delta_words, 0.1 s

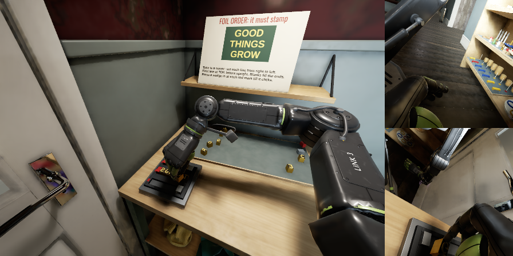R -44 363 329, -17 98 13, -62 0 -78, 10, tips 15 28 124, 16 62 126, 6 45 63, -10 43 56, -22 42 51. L -306 897 -331, -18 56 -81, -96 7 26, 96, tips 15 12 123, 21 -106 124, 4 -106 125, -13 -107 122, -28 -104 102. Base. Head -26 31. Camera 1299, 0 51 86, 100 0 0

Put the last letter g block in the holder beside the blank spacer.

R left 9 down 3 near 7 ccw 10 close 10t501511497i502488496m500500500r500500500l500500500 L right 0 B500500500
